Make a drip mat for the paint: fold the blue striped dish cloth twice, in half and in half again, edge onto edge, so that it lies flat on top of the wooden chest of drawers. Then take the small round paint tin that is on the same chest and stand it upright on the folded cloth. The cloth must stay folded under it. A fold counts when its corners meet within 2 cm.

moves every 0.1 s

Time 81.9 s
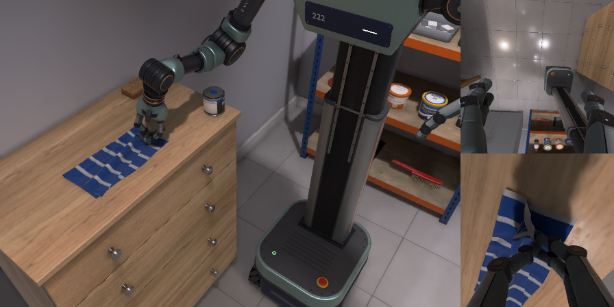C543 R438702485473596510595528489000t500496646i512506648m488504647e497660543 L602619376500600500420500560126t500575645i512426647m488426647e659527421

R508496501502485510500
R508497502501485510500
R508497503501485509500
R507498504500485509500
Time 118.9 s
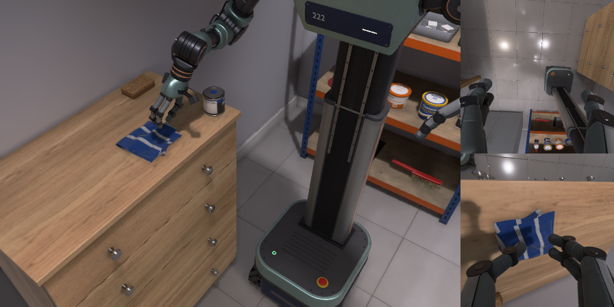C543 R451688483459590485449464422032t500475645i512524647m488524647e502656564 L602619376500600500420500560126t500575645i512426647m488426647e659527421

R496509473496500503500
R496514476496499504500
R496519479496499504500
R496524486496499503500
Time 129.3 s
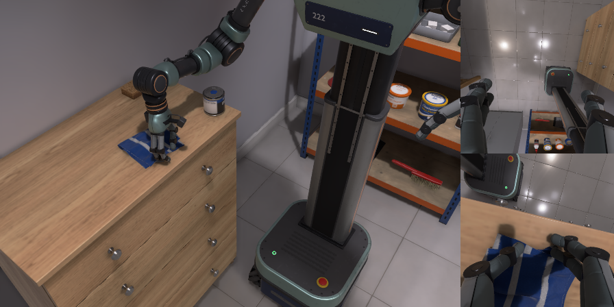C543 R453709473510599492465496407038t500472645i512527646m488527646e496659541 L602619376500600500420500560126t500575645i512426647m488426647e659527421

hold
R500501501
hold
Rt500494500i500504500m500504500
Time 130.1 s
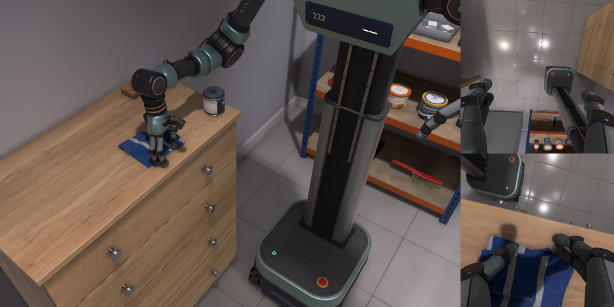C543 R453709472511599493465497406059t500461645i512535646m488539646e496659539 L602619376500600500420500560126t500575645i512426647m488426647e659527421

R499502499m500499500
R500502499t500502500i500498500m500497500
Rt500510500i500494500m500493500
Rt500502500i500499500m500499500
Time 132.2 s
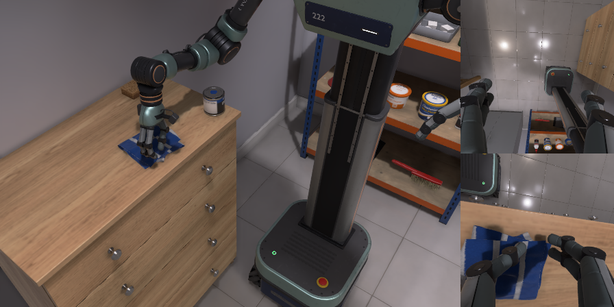C543 R446700465496598478458479412031t500475645i512523646m488524647e494658541 L602619376500600500420500560126t500575645i512426647m488426647e659527421

R487497489494504506500
R487500489493505508500
R489505490492505508500
R491509492493505507500
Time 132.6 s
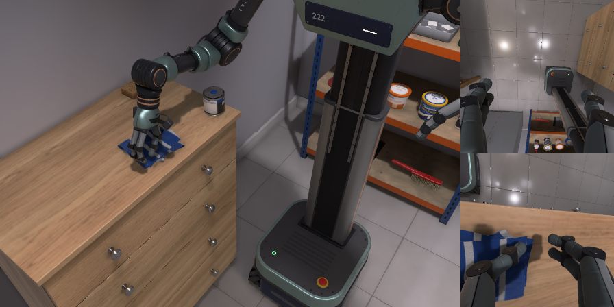C543 R440700460485594470454466418031t500475645i512523646m488524647e495659541 L602619376500600500420500560126t500575645i512426647m488426647e659527421

R495512495494504506500
R497513497496503504500
R499508499498501502500
hold
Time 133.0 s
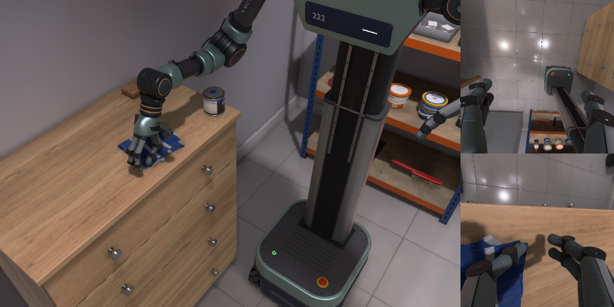C543 R438705458478591465453459422031t500475645i512523646m488524647e498660541 L602619376500600500420500560126t500575645i512426647m488426647e659527421

hold
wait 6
R501500501
hold
R501501501
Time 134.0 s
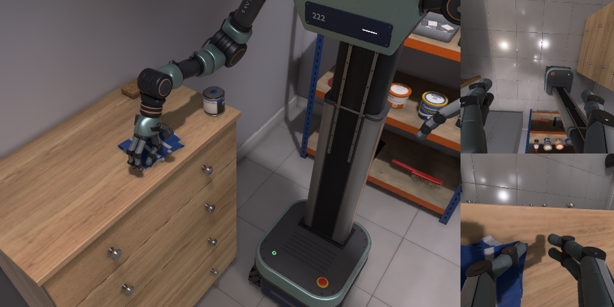C543 R438705458478591465454458422031t500475645i512523646m488524647e498660541 L602619376500600500420500560126t500575645i512426647m488426647e659527421

hold
R500501500
R499501501
R498501503
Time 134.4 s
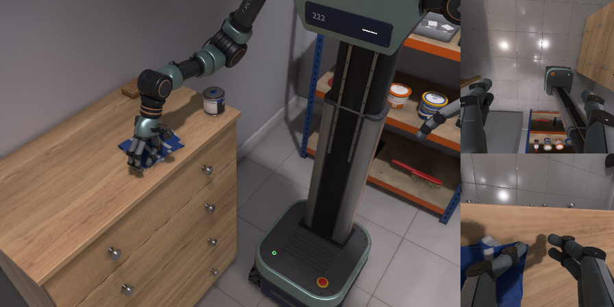C543 R438706457478591465454458422031t500475645i512523646m488524647e498661541 L602619376500600500420500560126t500575645i512426647m488426647e659527421

R497501504
R497501504
R497501505
R496500505t500499501
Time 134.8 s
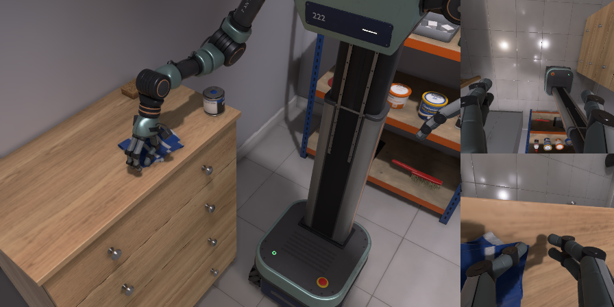C543 R436707459478591464454458422030t500476645i512523646m488524647e497660542 L602619376500600500420500560126t500575645i512426647m488426647e659527421

R496500504t500498501
R497501504
R497501504t500497501
R496501505
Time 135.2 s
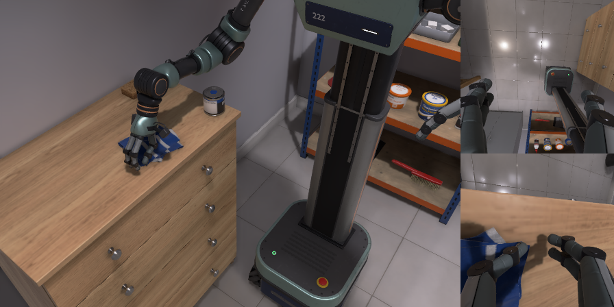C543 R435707460478591464453458422030t500477645i512523646m488524647e496659543 L602619376500600500420500560126t500575645i512426647m488426647e659527421

Rt500496501
hold
Rt500495501
hold
hold
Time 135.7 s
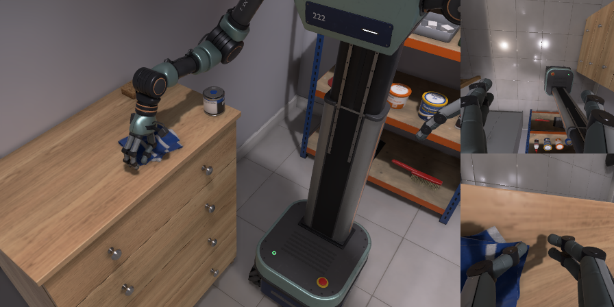C543 R434707461478591465453458422030t500476645i512523646m488524647e496659544 L602619376500600500420500560126t500575645i512426647m488426647e659527421

R501488503501497500500t500486501i500509500m500508500
R502475506502493500500t500474500i500517500m500517500
R505464511503489499500t500473499i500524500m500523500
R510460517504485499500t500477499i500526500m500526500
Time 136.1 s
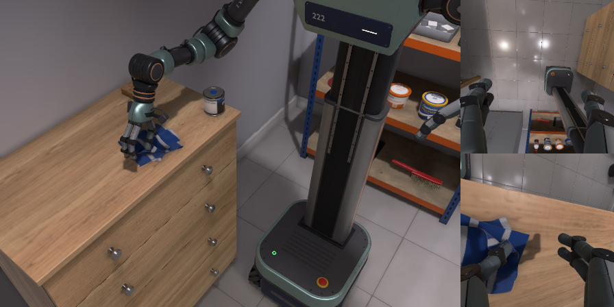C543 R435695464483592466463462415076t500450645i512543647m488543647e491656547 L602619376500600500420500560126t500575645i512426647m488426647e659527421

R513464521505483499500t500487500i500519500m500519500
R515470523506483498500
R516475524506483498500
R516479524506483498500i500502500
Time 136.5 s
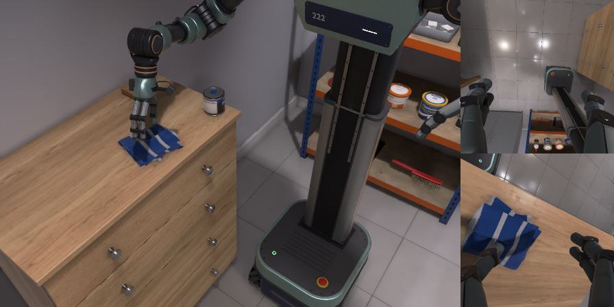C543 R442683474493595471486470406099t500441646i512557647m488557647e483646559 L602619377500600500420500560126t500575645i512426647m488426647e659527421

R517483524506483497500
R517485523507484497500 L501499501
R516487523507484498500
R516488523507484498500
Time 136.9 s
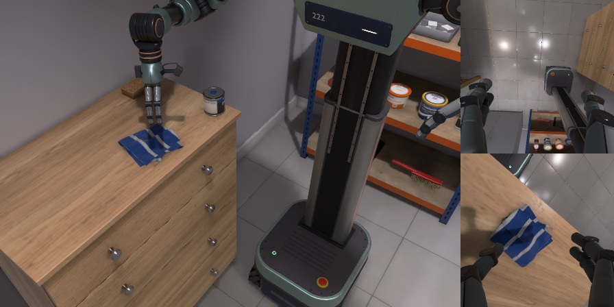C543 R449677484502598480510480402100t500441646i512558647m488557647e477635568 L602619376500600500420500560126t500575645i512426647m488426647e659527421

R517489523507484497500
R517491522507484497500
R518492523508483497500
R518493522508484497500
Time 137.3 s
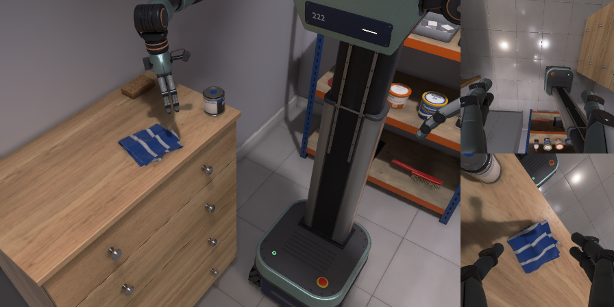C543 R456674494509599493533490406100t500441646i512558647m488557647e473624574 L602619377500600500420500560126t500575645i512426647m488426647e659527421

R517494522508485497500
R517495522508485497500
R518496522508484497500
R519496522509484496500
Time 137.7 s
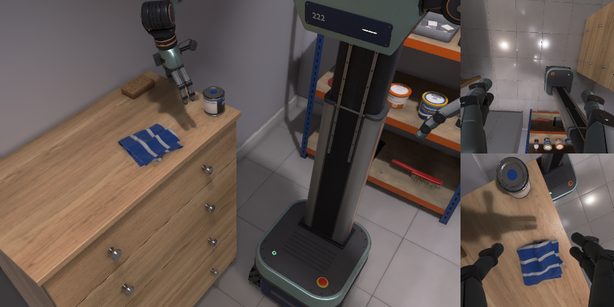C543 R463672503513599508554499416100t500441646i512558647m488557647e471617577 L602619377500600500420500560126t500575645i512426647m488426647e659527421

R519497522509485496500
R520498523509485496500
R521500524509485496500
R522501525509485495500
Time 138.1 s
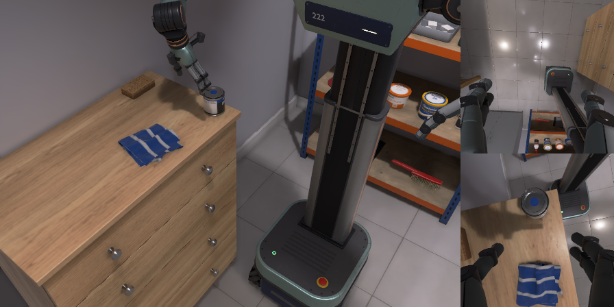C543 R472672514515596524572506431100t500441646i512558647m488557647e472616578 L602619376500600500420500560126t500575645i512426647m488426647e659527421

R523504526508486495500
R524507527508486495500
R525512527506486495500
R526518526503487495500
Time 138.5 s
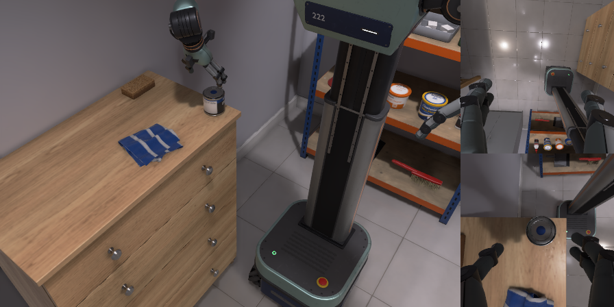C543 R482676525515592537586506449100t500441646i512558647m488557647e473613582 L602619377500600500420500560126t500575645i512426647m488426647e659527421

R519520519501490496500
R510518510499494497500
R504511505
R501503502
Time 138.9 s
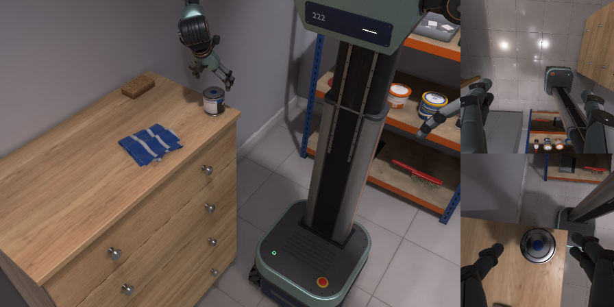C543 R486683529515591538590503456100t500441646i512558647m488557647e474611584 L602619377500600500420500560126t500575645i512426647m488426647e659527421

hold
hold
R500511501497500501500
R500524501495500502500
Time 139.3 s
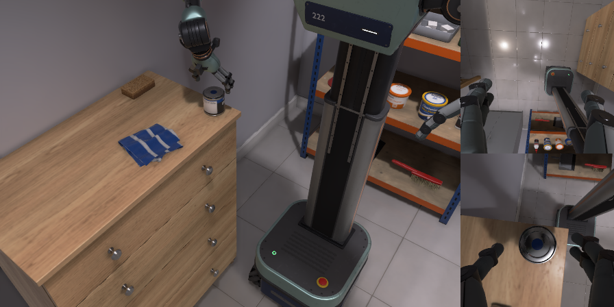C543 R486686529515592535590503456100t500441646i512558647m488557647e475612585 L602619376500600500420500560126t500575645i512426647m488426647e659527421

R501531502493500502500
R501532502491501503500
R500529502492501503500
R500523500494500502500
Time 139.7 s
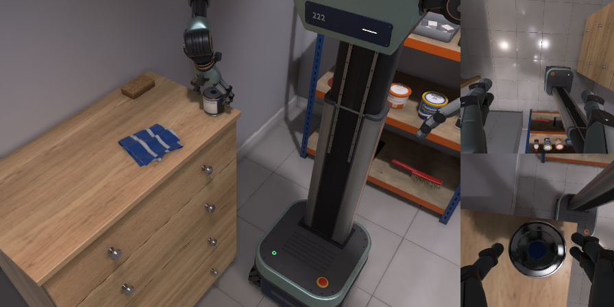C543 R486700529512596525589500454100t500441646i512558647m488557647e481617589 L602619377500600500420500560126t500575645i512426647m488426647e659527421

R501513500
hold
hold
R501499500
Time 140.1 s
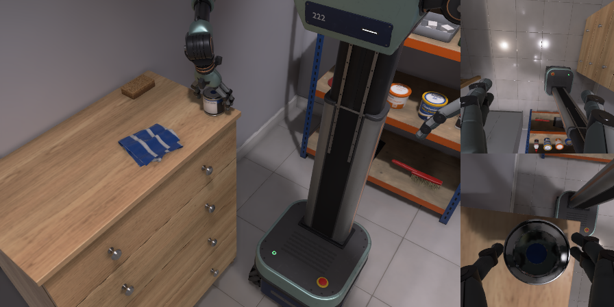C543 R486702529512596524589500455100t500441646i512558647m488557647e485620591 L602619376500600500420500560126t500575645i512426647m488426647e659527421

hold
hold
Rt500505500i500497500m500497500
Rt500513500i500489500m500489500
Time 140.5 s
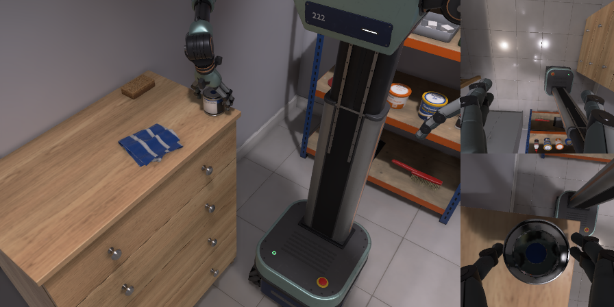C543 R486702529512596524589500455095t500444646i512556647m488556647e485621591 L602619377500600500420500560126t500575645i512426647m488426647e659527421

Ri500489500
Rt500508500i500489500m500489500
Rt500504500i500489500m500489500
Rt500503500i500490500m500491500
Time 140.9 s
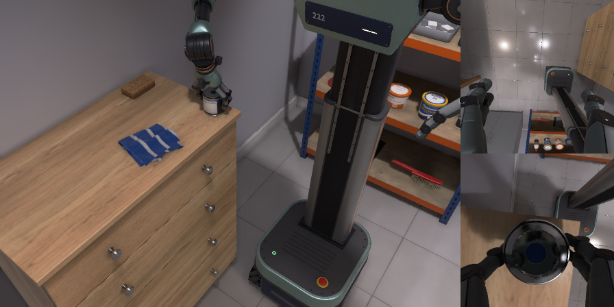C543 R486702529512596524589500455070t500454646i512542647m488541647e485621591 L602619377500600500420500560126t500575645i512426647m488426647e659527421

Rt500505500i500495500m500495500
Rt500507500i500500499m500500499
Rt500506500i500493499m500493499
Rt500516498i500484498m500484498
Rt500524495i500476496m500477496
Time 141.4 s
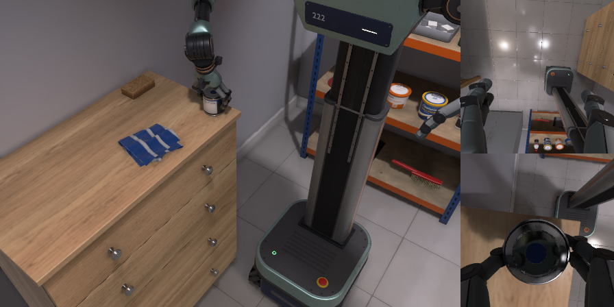C543 R486702529512596524589500455064t500457646i512539647m488538647e485621591 L602619377500600500420500560126t500575645i512426647m488426647e659527421

Ri500478496m500479496
Rt500527494i500477495m500477495
Rt500524495i500479496m500479496
Rt500522496i500480496m500481496
R500497500t500520497i500481497m500482497
R496487497501503500500i500482497m500483497
R491477493502507501500t500519497
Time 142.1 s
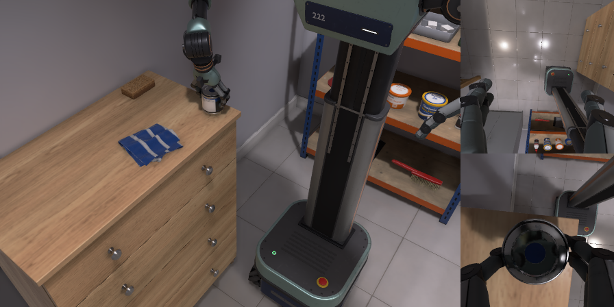C543 R484699528512596524588501452064t500457645i512538647m488537647e483618590 L602619377500600500420500560126t500575645i512426647m488426647e659527421

R482473485502512501500i500483497
R473474478501516501500
R470480477500518500500
R472486479499518500500
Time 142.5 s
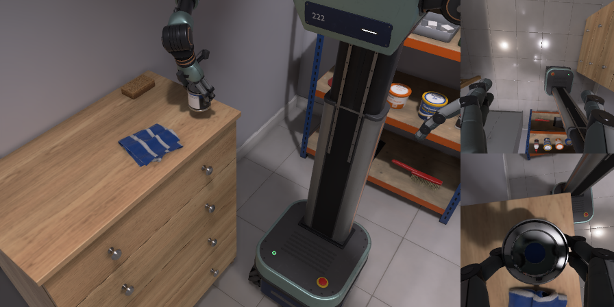C543 R473690519517596522574502432064t500456645i512538647m488537647e477618584 L602619376500600500420500560126t500575645i512426647m488426647e659527421

R472489479498518501500
R473492480498518501500
R474494480498518501500
R474495479498518501500
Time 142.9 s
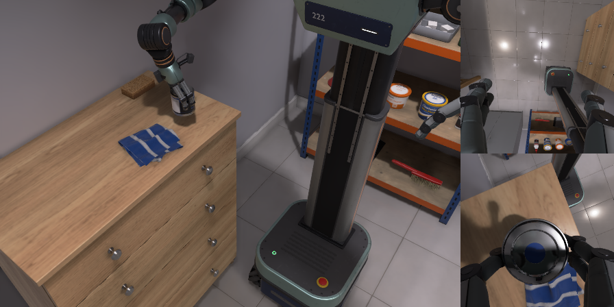C543 R461687509522597513552500415064t500456645i512538647m488537647e478629576 L602619377500600500420500560126t500575645i512426647m488426647e659527421

R474497480498518501500
R473498480498518501500
R471499478498518501500
R470501477499518500500
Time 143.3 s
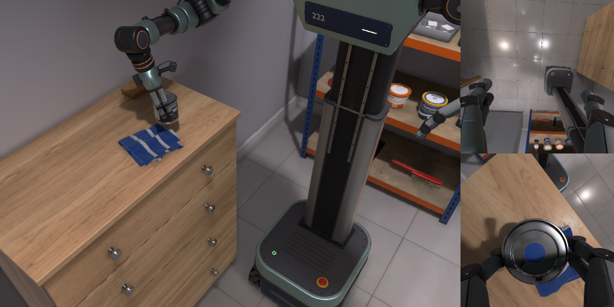C543 R448687499524597505527498404064t500456645i512538647m488537647e478639564 L602619377500600500420500560126t500575645i512426647m488426647e659527421

R469506476500517500500
R469510475500516500500
R478513482501511500500
R487514489502507500500
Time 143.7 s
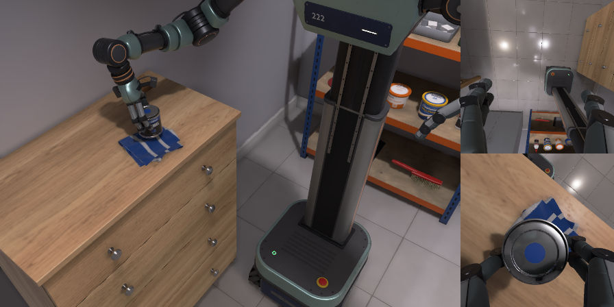C543 R437693490527596501507499400064t500456645i512538647m488537647e477645547 L601619376500600500420500560126t500575645i512426647m488426647e659527421

R495509496
hold
hold
R501498502
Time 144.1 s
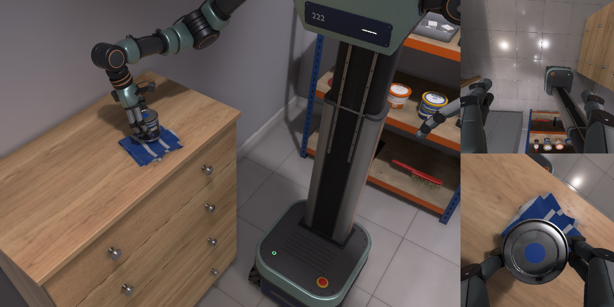C543 R436694489526597501505500400064t500456645i512538647m488537647e478646544 L602619377500600500420500560126t500575645i512426647m488426647e660527421

hold
R500501500
R501503500
R501503501
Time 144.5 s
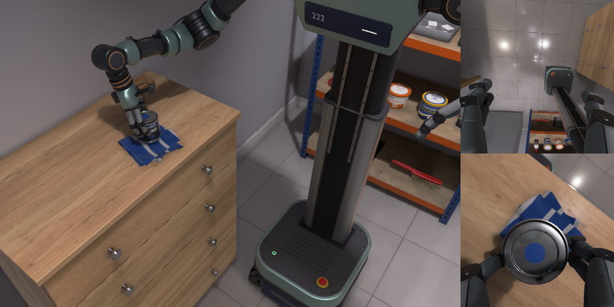C543 R436696489526597501505500400064t500456645i512538647m488537647e478646543 L602619376500600500420500560126t500575645i512426647m488426647e659527421

R501503501
R501504501
R502504501
R502503500
